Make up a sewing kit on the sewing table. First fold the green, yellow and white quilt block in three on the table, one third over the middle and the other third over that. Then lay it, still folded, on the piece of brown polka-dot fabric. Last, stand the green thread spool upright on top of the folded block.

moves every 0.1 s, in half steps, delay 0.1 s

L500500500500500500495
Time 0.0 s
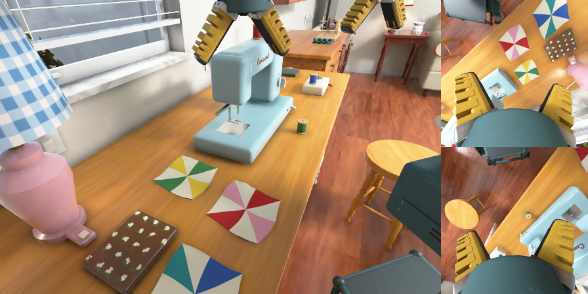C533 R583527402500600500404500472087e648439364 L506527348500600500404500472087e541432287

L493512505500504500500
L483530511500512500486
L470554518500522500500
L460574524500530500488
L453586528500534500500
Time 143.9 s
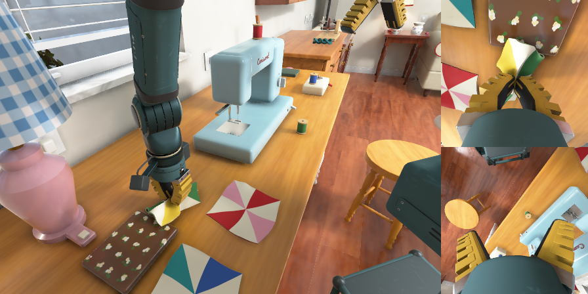C533 R583527402500600500404500472087e648439364 L470596348499600500412500548002e497473317

L506504549
L505504541
L501502525
hold
hold
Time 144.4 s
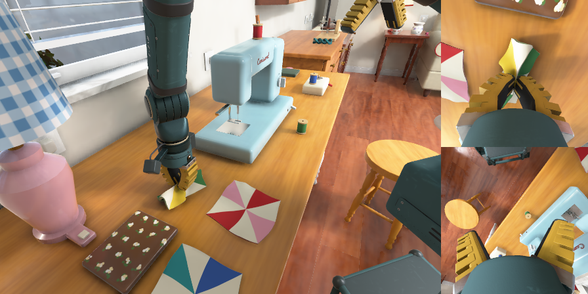C533 R583527402500600500404500472087e648439364 L472597359500600500412500548002e497476324

hold
hold
hold
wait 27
L498498501504500505500
L496496501508500510500
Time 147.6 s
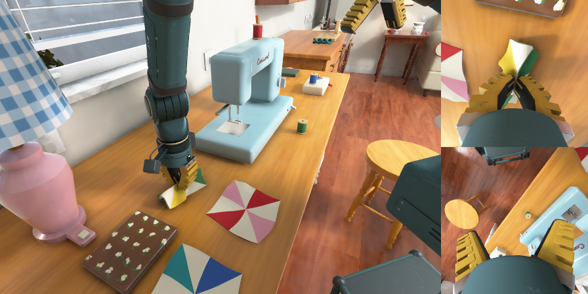C533 R583527402500600500404500472087e648439364 L471597359499600500412499548002e497476324

L496494501512500519500
L497492503514500525500
L498490505515500529500
L497490503518500530500
L499490503518500532500e584492609
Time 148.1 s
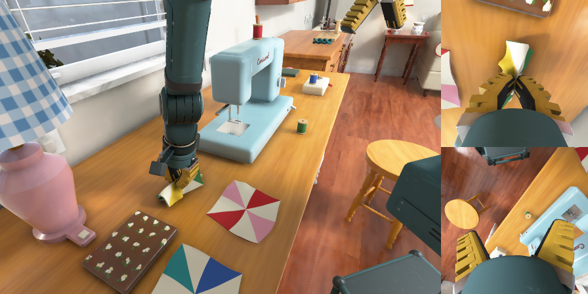C533 R583527402500600500404500472087e648439364 L470595360480597512415477547002e504470332

L496488501519500533500e583510607
L494490502519500538500e579526601
L496492501519500538500e567540588
L498496501519500538500
L498500501520500535500
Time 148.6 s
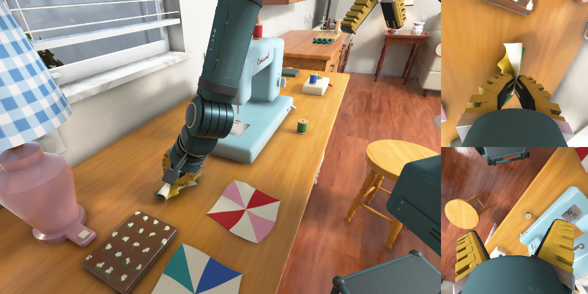C533 R583527402500600500404500472087e648439364 L470593360452583528427445540002e524473357

L499502498519500533500
L499504498516500530500
L500504500514500525500
L501504502512500519500
L502502499506498511500
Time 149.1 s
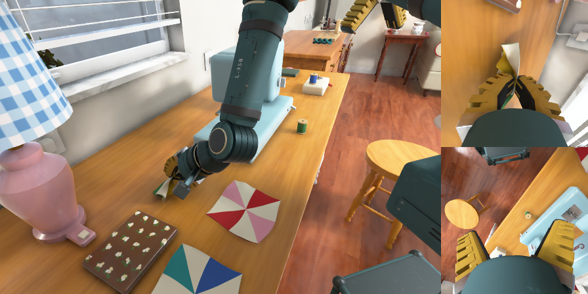C533 R583527402500600500404500472087e648439364 L469593360432563538445422531002e531487369

hold
L500500500
hold
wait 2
L502496499
L504490499
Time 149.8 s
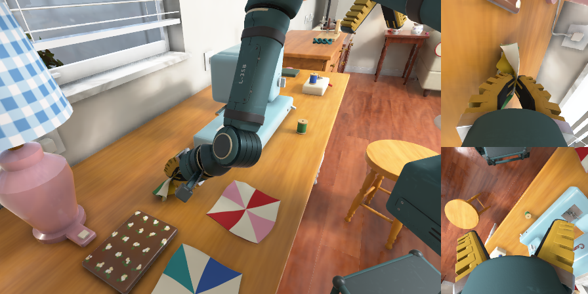C533 R583527402500600500404500472087e648439364 L470593360430560539447420529002e532489370

L506484498
L507480497
L507480495
L507482495
L506484498
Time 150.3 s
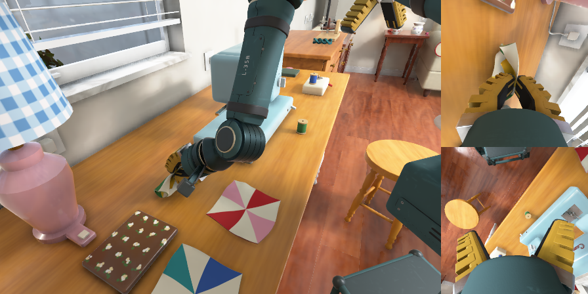C533 R583527402500600500404500472087e648439364 L471589359430560539447420529002e533485369

L502488499
hold
hold
L500500500
hold
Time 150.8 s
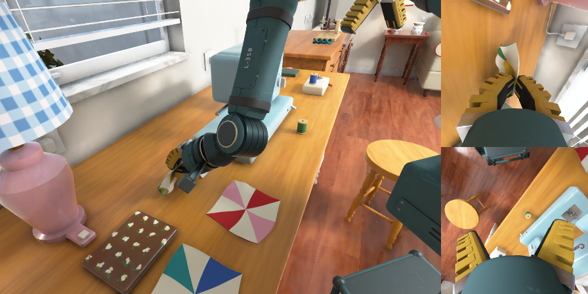C533 R583527402500600500404500472087e648439364 L472587359430560539447420529002e534483369

hold
hold
hold
hold
hold
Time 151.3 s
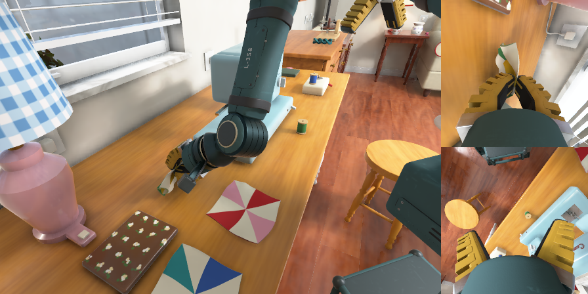C533 R583527402500600500404500472087e648439364 L472587359430560539447420529002e534483369

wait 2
L495494504498500501500
L489490506497500499500
L477486513496500495500
L467488519495500493500
L462494523495500491500
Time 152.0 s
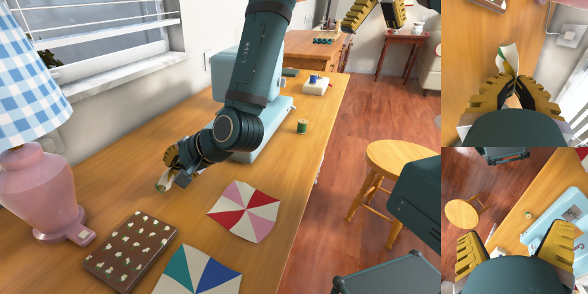C533 R583527402500600500404500472087e648439364 L469585360431562538446422530002e534480367

L460500524495500491500
L466508517
L475514514
L489518506501500502500
L501520502503500503500
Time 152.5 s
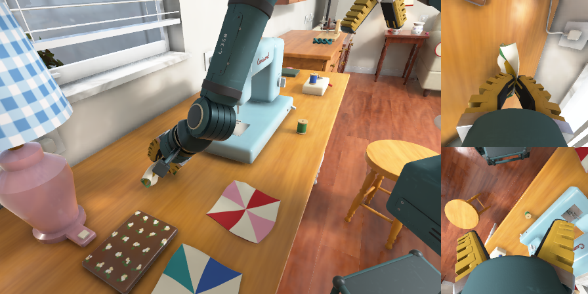C533 R583527402500600500404500472087e648439364 L460586365435567536442425533002e530479365

L513520495503500503500
L519518488503500503500
L523516487501500504500
L524516484
L529518485
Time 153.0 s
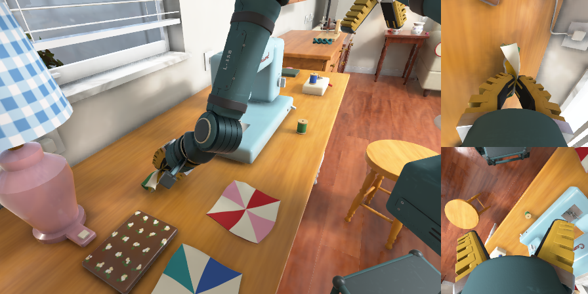C533 R583527402500600500404500472087e648439364 L463590364433564537444423531002e530485368

L529518485
L530520484
L530520482
L528516483
L529514485
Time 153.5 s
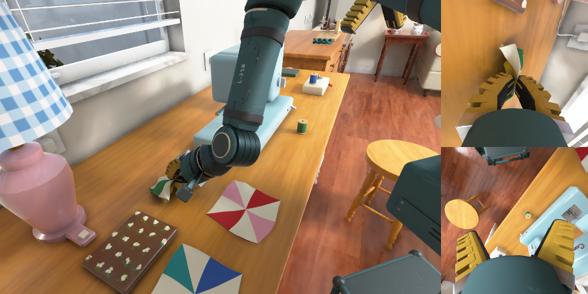C533 R583527402500600500404500472087e648439364 L471595360432564537444423531002e532490370

L529512485
L525510486
L521506488
L517504489
hold
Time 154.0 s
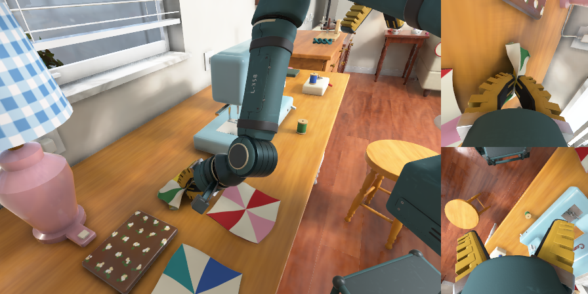C533 R583527402500600500404500472087e648439364 L478598356432564537444423531002e533493372

hold
L500500500
hold
hold
hold
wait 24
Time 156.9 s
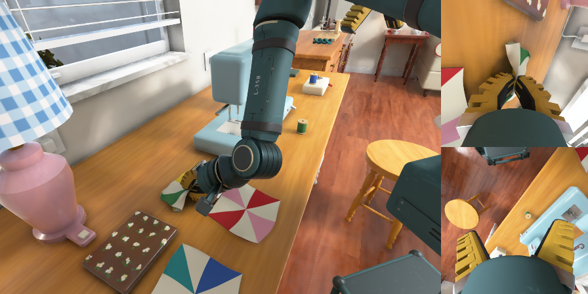C533 R583527402500600500404500472087e648439364 L479598355432564537444423531002e533493373

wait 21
L500496500499500498515
L500494500499500498519
L500492500
L502492499
L509494495499500498500
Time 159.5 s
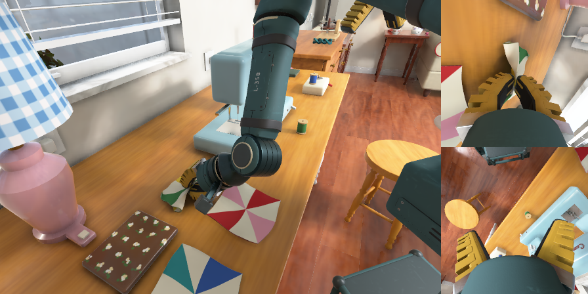C533 R583527402500600500404500472087e648439364 L479597355433564537444424531014e533492372

L518496491499500496500
L521496488496500491500
L520492490492500484500
L512482493487500477500
L504472499486502473504
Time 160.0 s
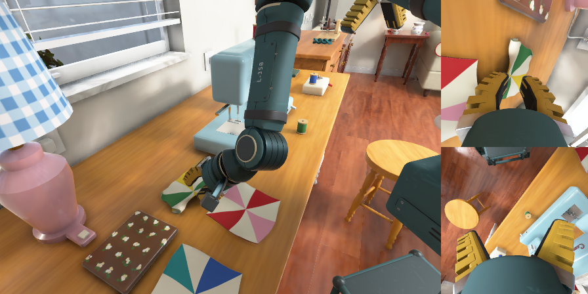C533 R583527402500600500404500472087e648439364 L483595353439572534437430535022e534487371

L491466505482500468500
L481466512480500465508
L473472514480500463500
L471482515480500465500
L471490515482500468500
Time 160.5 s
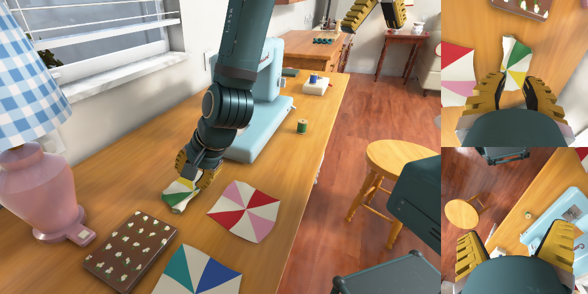C533 R583527402500600500404500472087e648439364 L480588355463591521421458544032e528466354

L475494512484500474500
L478498508484500476500
L480502510485500471500e419522398
L482504509484500470500e428536418
L488504509487500471500e449536449
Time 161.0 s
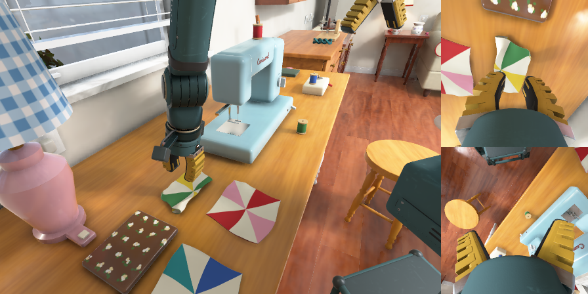C533 R583527402500600500404500472087e648439364 L473587358486599507414485548032e508463328

L494504507489500476500
L501504504494500485500
L503502501498500494500
L502502499
hold
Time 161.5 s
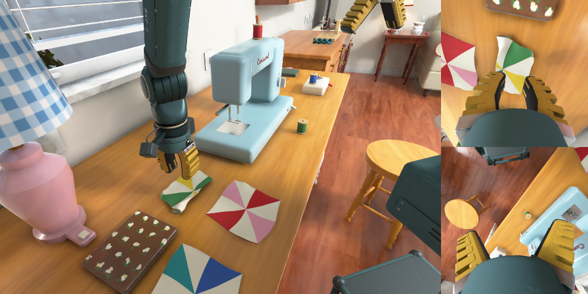C533 R583527402500600500404500472087e648439364 L472588359500600500413500549032e500469321

L501504502
L506516504499502498500
L509530507499504496500
L510540509497506497500
L509542507
L506538504
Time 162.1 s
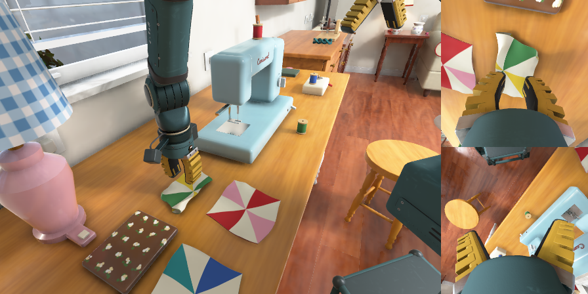C533 R583527402500600500404500472087e648439364 L474593360502600499414503551032e499473324

L503530501500502500500
L500516500
L500506500
hold
hold
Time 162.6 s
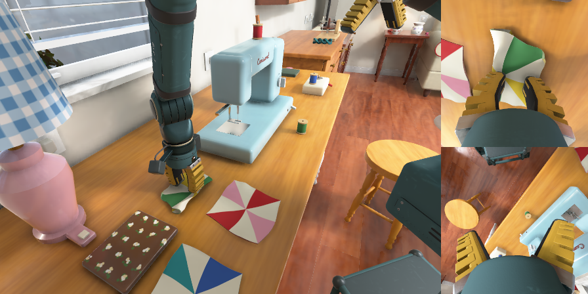C533 R583527402500600500404500472087e648439364 L475600361503600498415503552032e497478326

hold
L500504500
L500506500
L500510500
L500510500
L500510500
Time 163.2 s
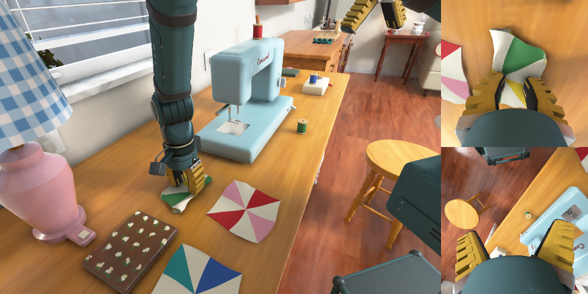C533 R583527402500600500404500472087e648439364 L475601361503600498415503552032e497479327

L500500500
hold
hold
hold
hold
